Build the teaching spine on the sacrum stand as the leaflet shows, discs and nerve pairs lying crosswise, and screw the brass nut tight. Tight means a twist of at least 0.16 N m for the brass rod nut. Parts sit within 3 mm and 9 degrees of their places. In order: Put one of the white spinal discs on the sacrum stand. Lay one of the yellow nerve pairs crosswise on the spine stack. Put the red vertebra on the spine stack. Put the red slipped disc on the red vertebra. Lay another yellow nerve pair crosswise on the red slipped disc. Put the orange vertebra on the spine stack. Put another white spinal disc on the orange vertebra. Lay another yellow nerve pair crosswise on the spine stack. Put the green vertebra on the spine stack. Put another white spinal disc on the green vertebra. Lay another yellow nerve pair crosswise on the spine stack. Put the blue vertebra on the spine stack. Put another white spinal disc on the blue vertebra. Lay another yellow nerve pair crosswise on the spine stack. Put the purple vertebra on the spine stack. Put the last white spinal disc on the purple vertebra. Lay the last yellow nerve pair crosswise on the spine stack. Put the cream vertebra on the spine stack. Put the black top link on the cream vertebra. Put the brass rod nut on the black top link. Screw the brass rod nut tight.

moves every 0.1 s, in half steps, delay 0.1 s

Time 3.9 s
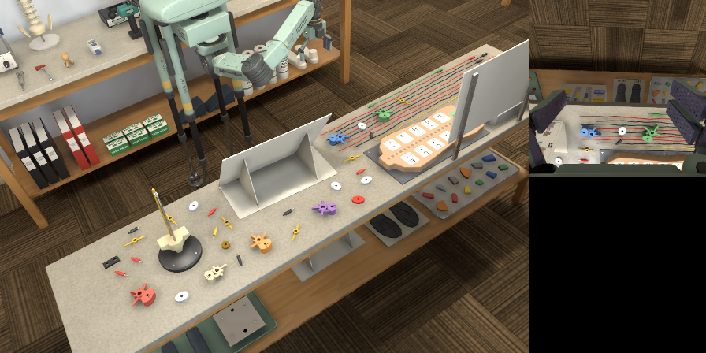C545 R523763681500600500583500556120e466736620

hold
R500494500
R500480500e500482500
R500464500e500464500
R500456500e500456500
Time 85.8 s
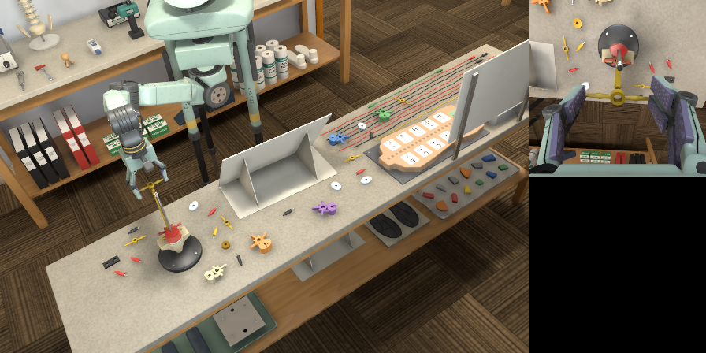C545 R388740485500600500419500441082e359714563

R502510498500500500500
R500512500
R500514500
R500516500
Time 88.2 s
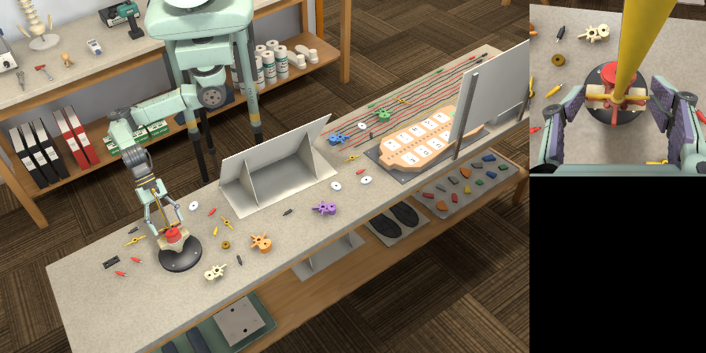C545 R387788486532579447418495443082e332765598

R498500500500500500510
hold
hold
hold
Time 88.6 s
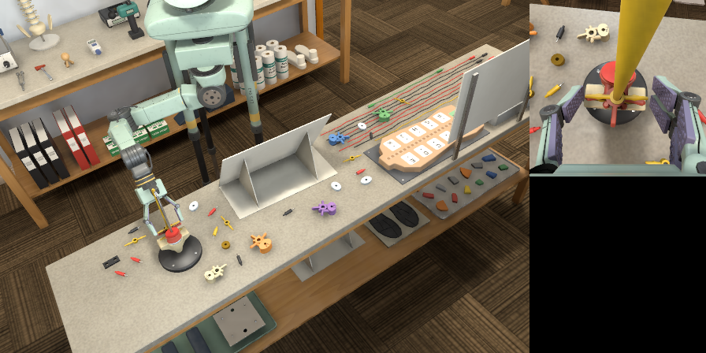C545 R387788486532579447418495443092e332765598

R500498502
R496486509
R489472518
R480450535
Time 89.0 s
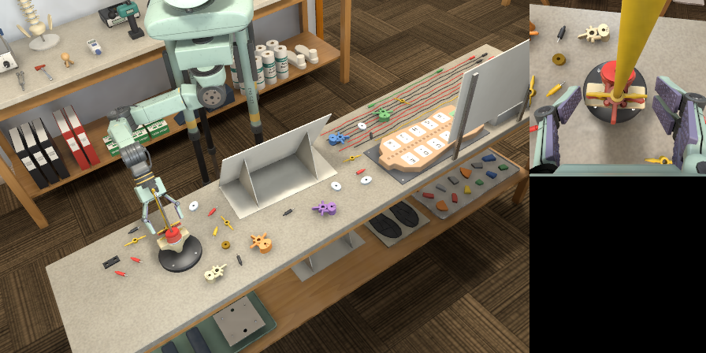C545 R386785488532579447418494443092e332764600

R478436551502498502497
R498452572507498505500
R530476580512496510493
R564504556517494513500
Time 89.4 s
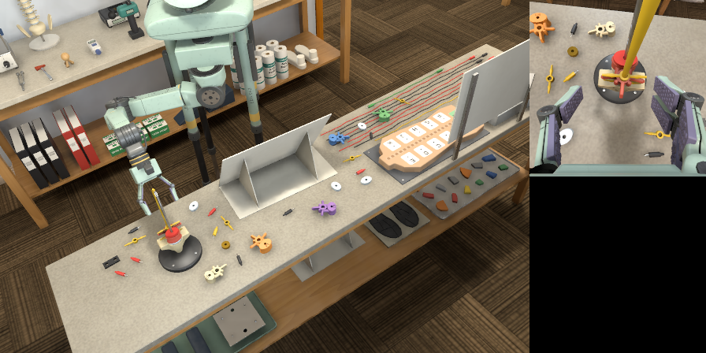C545 R386775502529582451419494442086e330757608

R587522525519494514494
R597532497519494514500
R596532479517494513496
R596532470517494513500
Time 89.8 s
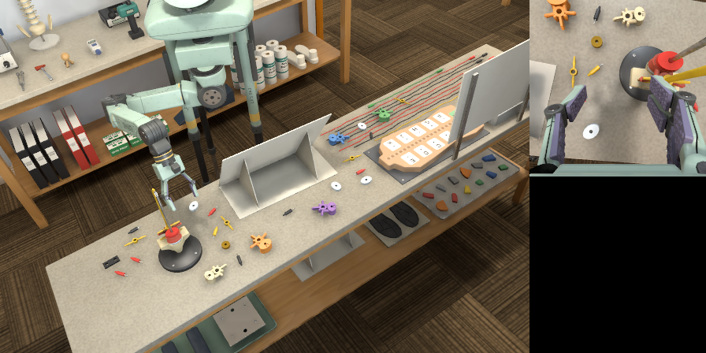C545 R406781503522590463422494437077e334746591

R593532467517494513496e554474383
R591532465515494511500
R593532463515494511496
R591530463515496511500
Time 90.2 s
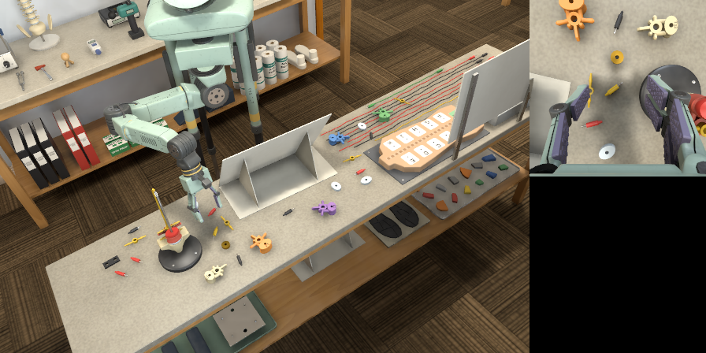C545 R426788495515596476426495433070e347741566

R589530466515496511496
R589532466515494511500
R593532465514494509496
R593532465514494509500
